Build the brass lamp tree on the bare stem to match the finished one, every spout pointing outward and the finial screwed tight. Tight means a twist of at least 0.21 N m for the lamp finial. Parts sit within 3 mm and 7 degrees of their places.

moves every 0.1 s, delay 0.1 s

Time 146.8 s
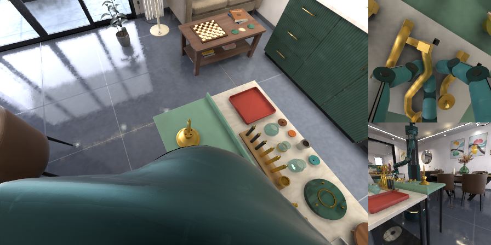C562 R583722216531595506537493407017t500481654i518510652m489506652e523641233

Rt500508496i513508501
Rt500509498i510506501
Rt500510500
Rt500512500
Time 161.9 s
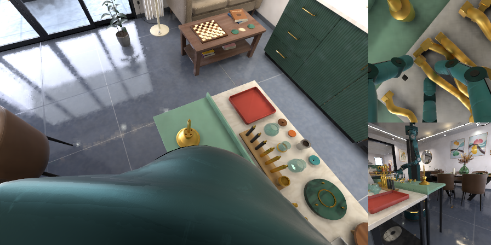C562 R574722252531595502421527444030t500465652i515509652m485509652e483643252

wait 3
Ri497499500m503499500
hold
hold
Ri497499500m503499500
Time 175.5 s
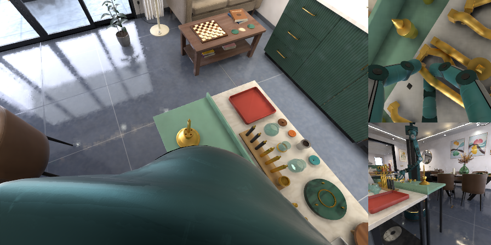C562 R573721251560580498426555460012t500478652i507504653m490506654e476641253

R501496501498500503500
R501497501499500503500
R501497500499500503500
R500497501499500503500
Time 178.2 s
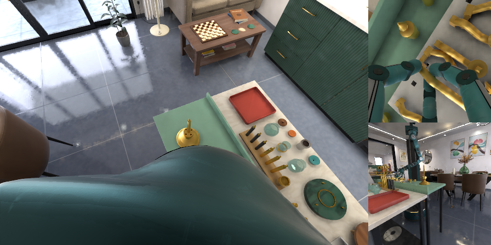C562 R574715251552585495422546458012t500478652i507504653m489506654e474640250

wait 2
R500497501499500501500
R500495502
R500493502499499501500
R499493502
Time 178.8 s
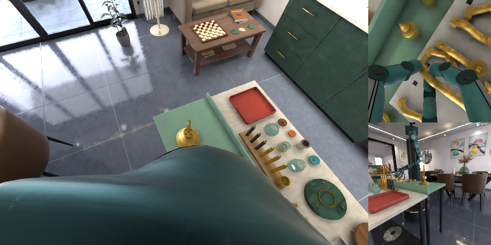C562 R574714251552585494421545458012t500478652i507504653m489506654e473640250

R500492502499499501500
R500490503498499501500
R500487504498498501500
R500486505499497501500
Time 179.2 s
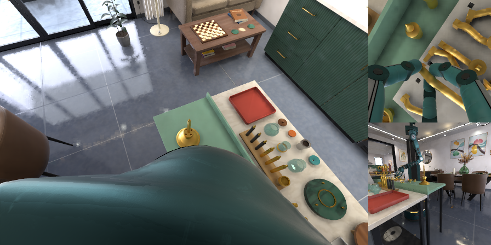C562 R574710252551586493422543455012t500478652i507504653m489506654e472639248

R500487507499496501500
R499488508499495500500
R499490510499494500500
R499491510500493500500
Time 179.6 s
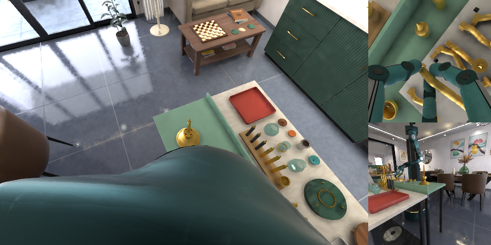C562 R574705255551586495424542450012t500478652i507504653m489506654e470638247

R499493510500492500500
R498495509500492501500
R499495509500492501500
R499495509500492500500
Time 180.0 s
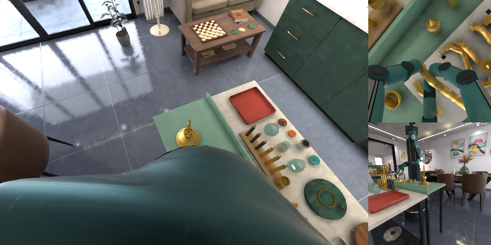C562 R574702260551586500430541442012t500478652i507504653m489506654e470638247

R499495509500492500500
R498495509500492500500
R499496509500493500500
R499497509500493500500
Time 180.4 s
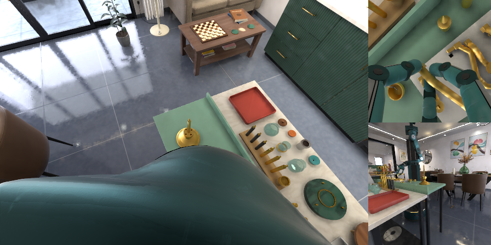C562 R573700264551586506437541434012t500478652i507504653m489506654e470638248

R499497510501492500500
R499496509500492500500
R499497509500492501500
R499497509500492501500
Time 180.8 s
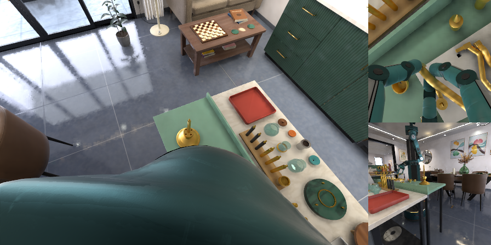C562 R573699268550586511445542428012t500478652i507504653m489506654e471639248

R499497508500492500500
R498498508500492500500
R499498509500492500500
R499498509500492501500
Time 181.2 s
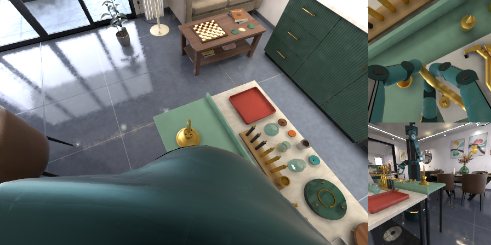C562 R572698271548586517453542422012t500479652i507504653m489506654e472639249

R499498510500492501500
R498498509500493500500
R498498509501493500500
R498498509501492500500
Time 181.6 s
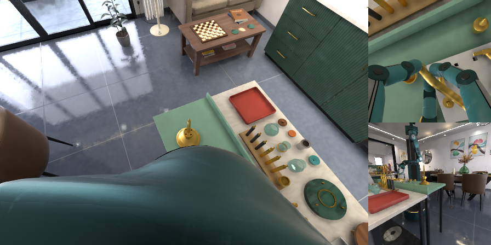C562 R571698275546586522462541417012t500479652i507504653m489506654e474640249

R499498510500492500500
R499498510500492501500
R499498510500492501500
R499499509500492500500
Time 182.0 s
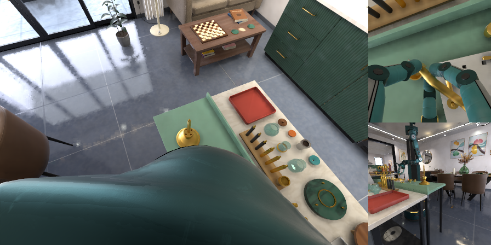C562 R571697280543586528471542414012t500479652i507504653m489506654e476641248

R498499509500493500500
R499498509500493500500
R499498509500493500500
R499499508500493500500
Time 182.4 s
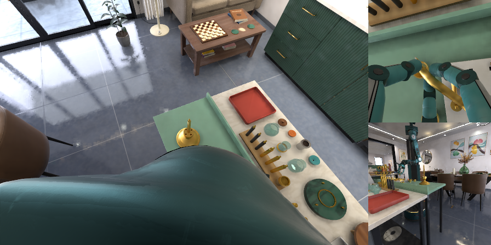C562 R571697284540586532481542411012t500479652i507504653m489506654e479642248

R498500507500494500500
R499499507500495500500
R499499507500495500500
R499499506500496500500
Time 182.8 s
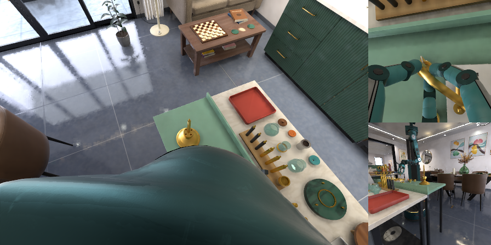C562 R570697287537586535488542410012t500479652i507504653m489506654e481642247

R498500504500497501500
R499499503500497501500
R499499503499497500500
R500499503
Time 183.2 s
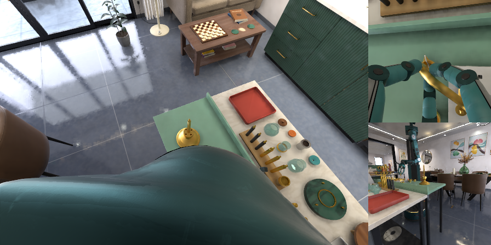C562 R569696289535586537492542410012t500479652i507504653m489506654e483643247

R500499502500499500500
hold
hold
hold
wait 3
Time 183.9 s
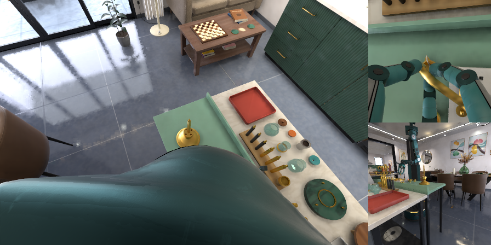C562 R569696289534586537494542409012t500479652i507504653m489506654e483643247

hold
R500499501499499500500
R499499502499498500500
R499499503500498500500
R498500504500497500500
R498499504500497500500
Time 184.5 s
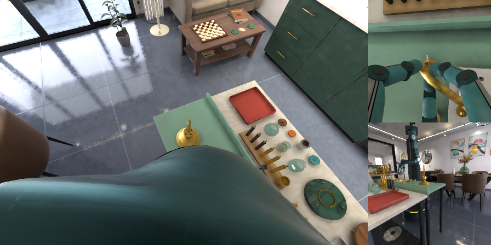C562 R569696290534586538495542409012t500479652i507504653m489506654e484643247

R497499505500496500500
R497499506500495500500
R496500507500495500500
R495499508500494500500
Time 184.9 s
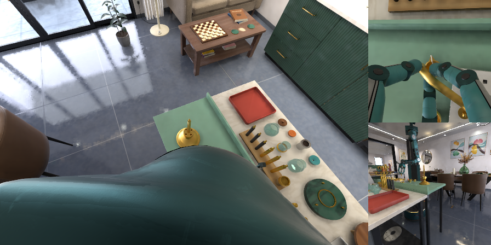C562 R568696292532586540501542409012t500479652i507504653m489506654e485643246

R495499509500494500500
R494499510500493500500
R493500510500492501500
R493499510500492501500
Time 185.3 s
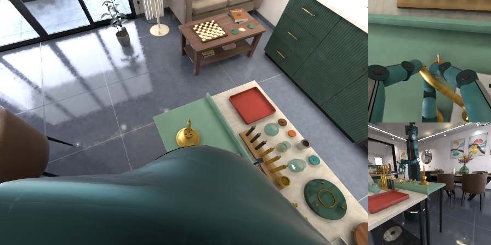C562 R566696296528586542508542410012t500479652i507504653m489506654e487643246

R492499510500492500500
R492499510500492500500
R491499510500492500500
R491498510500492500500
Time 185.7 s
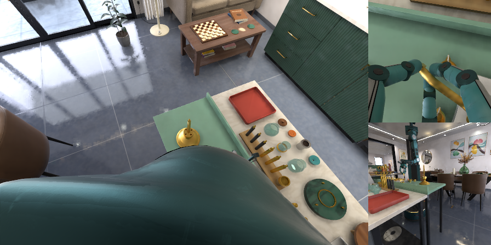C562 R562696300523586545519542411012t500479652i507504653m489506654e489644245

R490499510500492500500
R490499510500492500500
R489499510500492500500
R488499510500492500500
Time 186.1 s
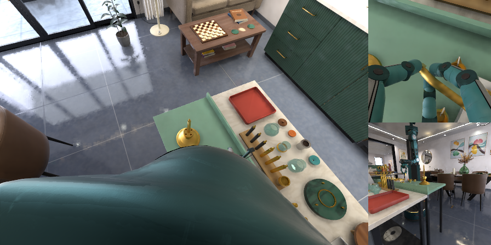C562 R558696305518586548529542414012t500479652i507504653m489506654e490644245

R488499510500492500500
R487500510500492501500
R487500510500492501500
R486500511500492500500
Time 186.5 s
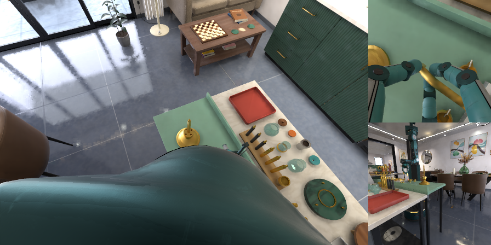C562 R553696309512586549538542418012t500479652i507504653m489506654e491644244

R486499512500492500500
R485499512500492500500
R485499512500492500500
R484500513500492500500
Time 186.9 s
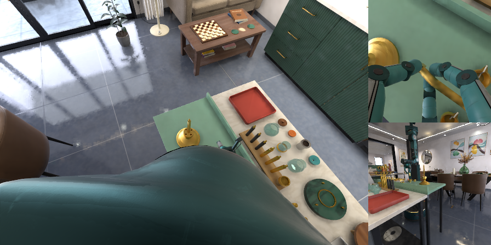C562 R547696314506586550547542423012t500479652i507504653m489506654e493644244

R483500514500492500500
R482500513500492500500
R482499511500492500500
R481499510500492500500
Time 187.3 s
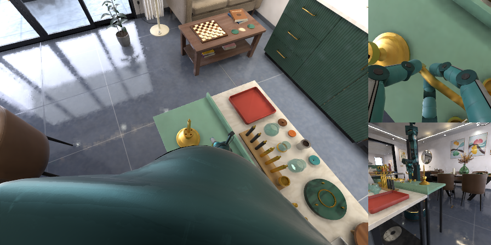C562 R540696319501586551556542428012t500479652i507504653m489506654e494644243

R480499509500493500500
R480499508501493499500
R479499508501493499500
R479500509501494500500
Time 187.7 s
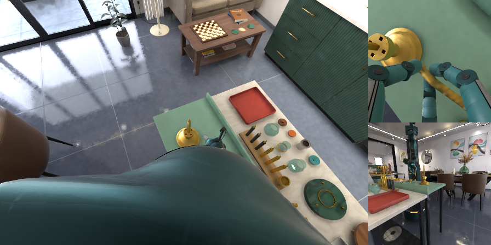C562 R532696323496586551563541435012t500479652i507504653m489506654e494644242

R480500510500495500500
R482501510500496500500
R484500510500496500500
R486500510
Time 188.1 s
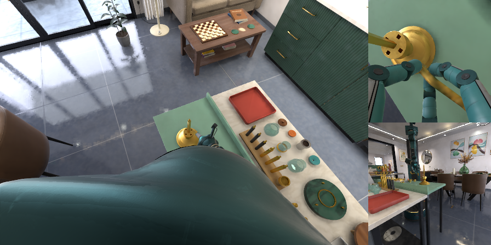C562 R523696328492586551569541440012t500479652i507504653m489506654e495644240

R488500510
R489500509
R492500508
R494500507
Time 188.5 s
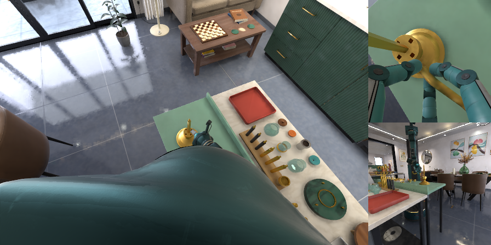C562 R518696332491586550570542441012t500479652i507504653m489506654e496644240

R495500505
R495500505
R496500505
hold
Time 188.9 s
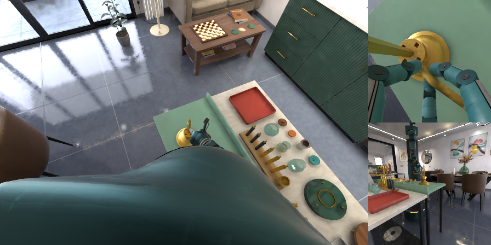C562 R516697334491586551569542441012t500479652i507504653m489506654e497644240

R499499501
hold
hold
R500499500500500499500
hold
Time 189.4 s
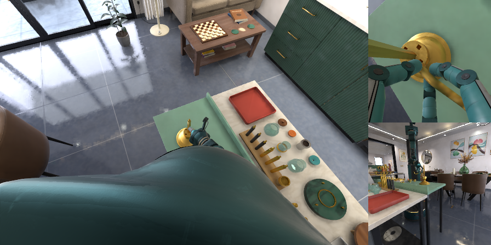C562 R515697335491586551569542441012t500479652i507504653m489506654e498644240

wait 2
R500500500
R499501501
R498501502500499499500
R497501503
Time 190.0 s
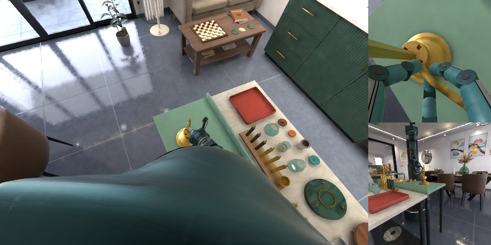C562 R515697336492586551570541442012t500479652i507504653m489506654e498644240

R497501503500500498500
R497501502
R498501501
R498501501
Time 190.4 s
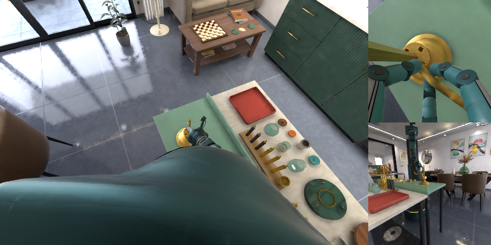C562 R514697337493586551571540442012t500479652i507504653m489506654e498644240

R498501502501500499500
hold
hold
hold
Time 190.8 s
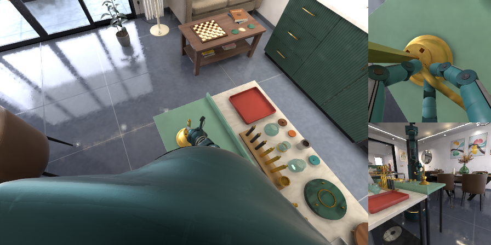C562 R513698337494585552571540442012t500479652i507504653m489507654e498644240

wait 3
R499500500
R499500501499500500500
R499501501
hold
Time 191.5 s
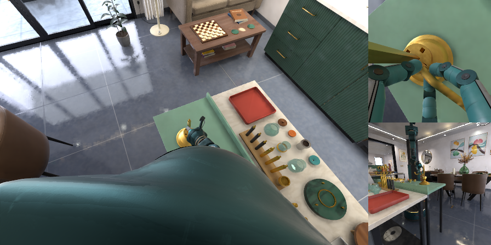C562 R513698337494586551571540442012t500479652i507504653m489507654e498644240

hold
R500500500
R500501499
hold
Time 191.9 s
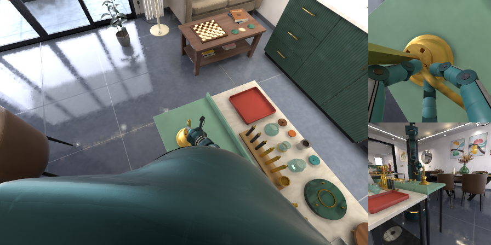C562 R513699337494586551571540442012t500479652i507504653m489507654e499644240

R500501500
R500501500
R500501500
R500501500
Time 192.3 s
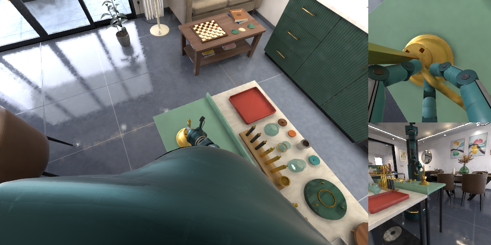C562 R513699337494586551571540442012t500479652i507504653m489507654e499644240

R500501500
R500501500
R500501500
R500501500
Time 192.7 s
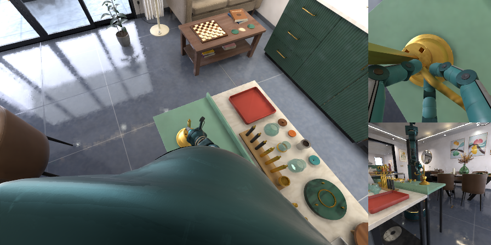C562 R513700338494586551571540442012t500479652i507504653m489507654e499644240

hold
hold
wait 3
R500501500
hold
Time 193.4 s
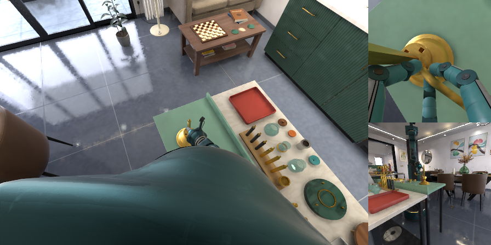C562 R513700338494586551571540442012t500479652i507504653m489507654e499644241

R500501500
R500501500
R500502500
R500502500
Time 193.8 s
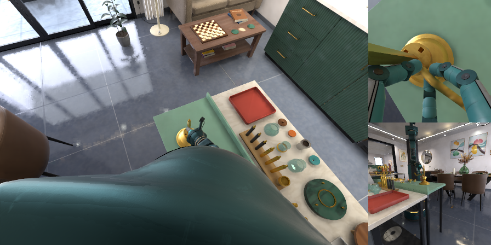C562 R513701338494586551571540442012t500479652i507504653m489507654e499644241

R500502500
R500502500
R500502500
R500502500
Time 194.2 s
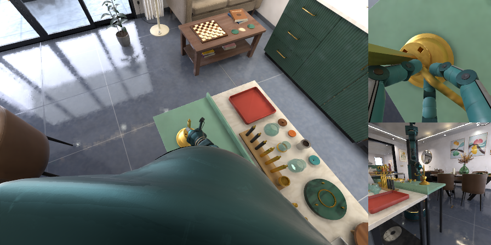C562 R513702338494586551571540442012t500479652i507504653m489507654e499645241

R500502500
R500502499
hold
R499502499
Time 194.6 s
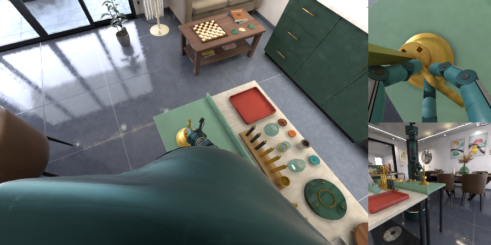C562 R513703338494586551571540442012t500479652i507504653m489507654e499645241

R499502500
R499502500
hold
hold
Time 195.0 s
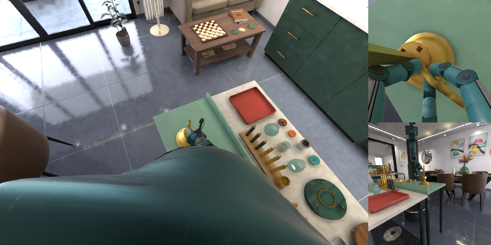C562 R513704338494586551571540442012t500479652i507504653m489507654e499645241

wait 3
R500501499
hold
R500502500t500499500i500500499
hold
hold
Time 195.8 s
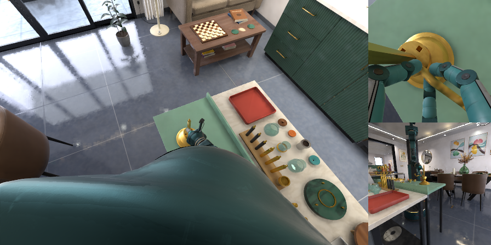C562 R513704338494586551571540442012t500479652i508504653m489506654e499645241

Ri499499499m506496497
Ri498499499
Ri497498498
Ri496498498
hold
Rt500501501i503501500m497501500
Rt500502501
Rt500503501
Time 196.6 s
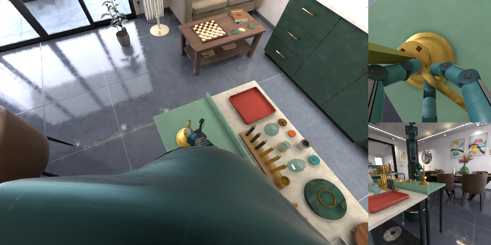C562 R513704338494586551571540442014t500478652i509505652m488507654e499645242

Ri503501500m497501500
R500503501t500502500
Rt500500499i503501500m497501500
Rt500497499i503501500m497501500
Rm497502500
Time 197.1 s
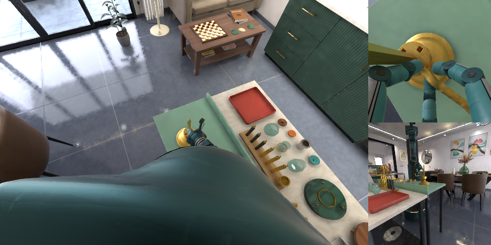C562 R513704338494585552571540442017t500480653i512507652m485509654e499645242

Rt500496500i503501500
Rm498501500
Rt500498501i503502499
Rt500501502i503502500
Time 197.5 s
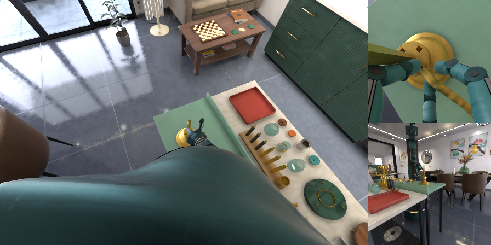C562 R513704338494586551571540442024t500477651i515508652m482510654e499645242

Rt500502501i504502500
Rt500502501i503502501
R500499500t500502501
R500496499t500502501
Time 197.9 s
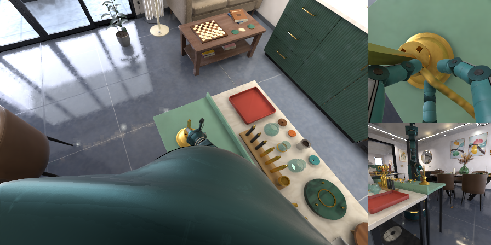C562 R513704338494586551571540442026t500479652i518511652m481511654e499645242

R501493499
R501490499t500500499
R502487498t500498499
R502486497m499500499
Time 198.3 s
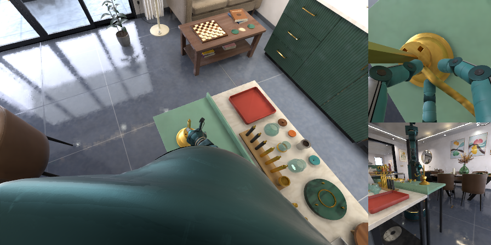C562 R513701337494586551571540442025t500480653i519511652m481511654e499644240

R503487497m498501499
R504488497
R503491497m499500500
R502493498i501501500
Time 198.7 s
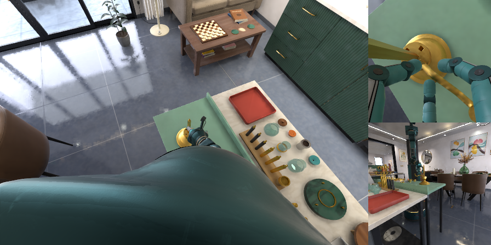C562 R514696336494586551571540442028t500478652i519511652m480512653e498644239

R501496499
hold
hold
R504500495m500500499
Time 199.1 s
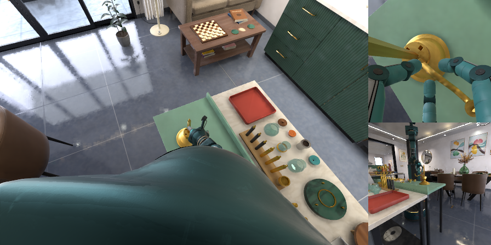C562 R515694335494586551571539442029t500478652i520512652m480512653e497644239

R508501491
R510500489500501501500
R509499490499502502500
R507499491498503504500
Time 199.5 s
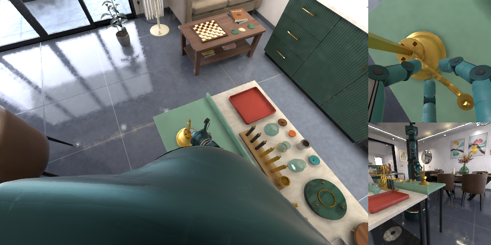C562 R518694332494586551570540441029t500478652i520512652m480512652e496644239

R505499492497504507500
R507498490496507509500
R510497487495509511500
R513496484495511511500
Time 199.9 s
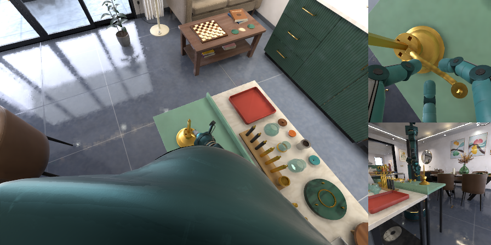C562 R520693328488587548561544434029t500478652i520512652m480512652e495644239

R514496483495511511500
R510498488496508507500
hold
hold
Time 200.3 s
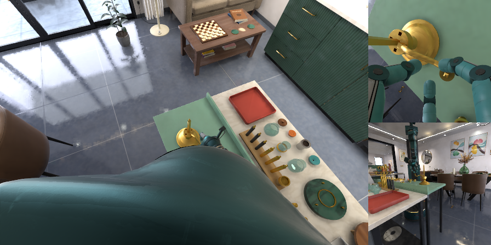C562 R525692322483588545546547425029t500478652i520512652m480512652e493644240

hold
R511501489497506502500t500485501i517510501m483510501
R524502478494512505500t500469500i525515500m475515500
R534504470491515504500t500467500i527515500m473515500
